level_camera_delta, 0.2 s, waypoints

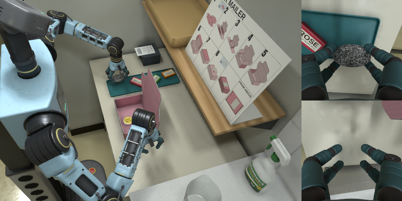R 52 968 536, 17 98 7, 91 -18 37, 34, tips 18 -25 131, 19 25 131, -19 25 131, -19 -25 131. L -126 1032 990, 0 100 0, -92 0 -39, 47, tips 19 30 130, 19 -33 131, -19 -31 131, -19 34 131. Base. Camera 1906, 4 78 63, 100 -6 0

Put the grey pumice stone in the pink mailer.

R500500500500500500501t500500500i500501500m500501500r500500500 L510464449499462501485t499489498i500522495m500518496r500477494 B500500500
